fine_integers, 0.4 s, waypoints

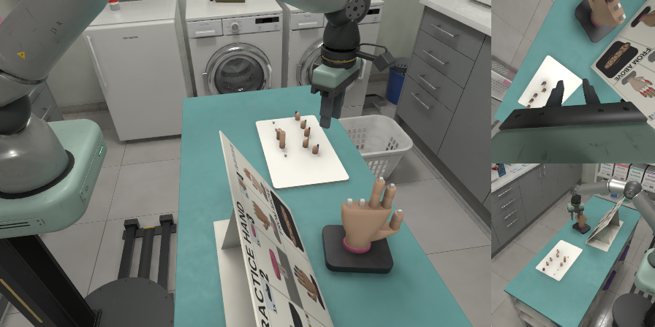R 681 -7 246, 0 0 -100, -71 -70 1, 36. Base. Camera 451 -583 623, 6 77 -64, 99 -12 -5
68079,-707,24557,28916,-12143,-47,3630,0,0,0

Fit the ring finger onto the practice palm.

64738,13034,21221,25137,-18859,-75,3630,1,-3,0
